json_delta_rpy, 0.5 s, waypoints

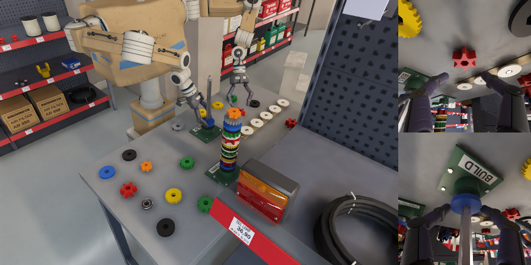R 395 18 74, 43 25 -87, -51 86 0, 54, tips 0 -33 146, 0 38 146. L 409 237 63, 39 -31 -87, 61 79 0, 60, tips 0 39 146, 0 -38 147. Base. Camera 987 -646 754, -53 55 -65, 71 70 1

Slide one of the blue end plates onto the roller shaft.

{"right": {"position": {"x": -0.1, "y": -0.4, "z": -0.1}, "rotation": {"roll": -0.1, "pitch": 0.0, "yaw": 0.0}, "grip": 0.49, "thumb": {"thumb_x": 0.0, "thumb_y": -4.7, "thumb_z": 0.2}, "index": {"index_x": 0.0, "index_y": 4.7, "index_z": 0.1}}, "left": {"position": {"x": 0.1, "y": -0.1, "z": 0.0}, "thumb": {"thumb_x": 0.0, "thumb_y": 0.2, "thumb_z": 0.0}, "index": {"index_x": 0.0, "index_y": -0.3, "index_z": 0.0}}}
